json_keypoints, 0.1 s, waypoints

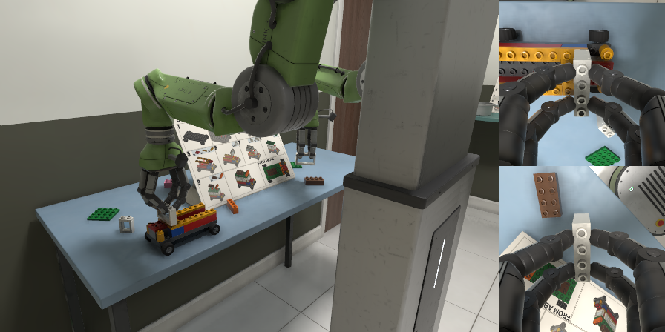R 316 -294 127, 0 -1 -100, -69 72 -1, 10, tips 19 -13 146, 18 13 146, -18 13 146, -18 -13 146. L 328 216 102, -1 1 -100, 2 100 1, 9, tips 18 13 146, 18 -13 145, -18 -13 146, -18 13 146. Base. Camera -284 539 413, 69 -66 -31, -69 -72 0
{"right": {"points": [315.6, -292.1, 247.5, 326.2, -304.6, 127.7, 305.6, -283.1, 127.3], "thumb": [18.6, -12.5, 146.2], "index": [18.4, 13.3, 146.1], "middle": [-18.4, 13.3, 145.7], "ring": [-18.4, -12.5, 146.1]}, "left": {"points": [328.6, 214.4, 222.1, 328.0, 230.7, 102.3, 327.5, 201.3, 101.9], "thumb": [18.0, 12.5, 145.6], "index": [18.4, -12.9, 145.5], "middle": [-18.4, -12.5, 145.8], "ring": [-18.4, 12.8, 145.6]}, "base": [0.0, 0.0, 0.000]}

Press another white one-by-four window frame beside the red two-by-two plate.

{"right": {"points": [316.3, -291.5, 247.5, 323.4, -300.5, 127.6, 309.6, -286.0, 127.4], "thumb": [18.6, 2.5, 139.2], "index": [18.4, -7.7, 136.2], "middle": [-18.4, -6.2, 137.0], "ring": [-18.4, 7.5, 136.3]}, "left": {"points": [328.0, 213.9, 218.1, 327.9, 226.1, 98.3, 327.6, 206.1, 98.0], "thumb": [18.0, -5.3, 136.7], "index": [18.4, 11.8, 133.4], "middle": [-18.4, 13.4, 132.9], "ring": [-18.4, -12.9, 131.9]}, "base": [-0.7, 0.0, 0.000]}
